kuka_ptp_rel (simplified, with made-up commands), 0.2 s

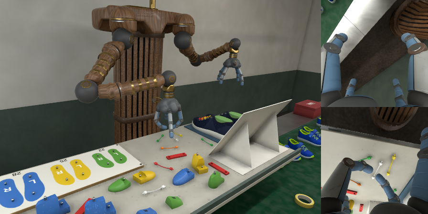R joints 61 61 -108 137 54 -99 22, 441 -157 50, 7 1 -100, 57 82 5, 17, tips 0 -19 163, 146 0 157, 0 18 163, -146 0 157. L joints -56 -66 102 135 80 -115 97, 267 605 220, 0 0 -100, 0 -100 0, 195, tips 0 110 179, 110 0 179, 0 -110 179, -110 0 179. Torso joints 492. Base. Camera 1336 -947 557, -74 60 -31, 62 79 4

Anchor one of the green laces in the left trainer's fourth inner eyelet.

R: PTP_REL {A1 3.06, A2 0.39, A3 -1.61, A4 -0.97, A5 1.12, A6 0.79, A7 10.61}
R: GRIP(17.5)
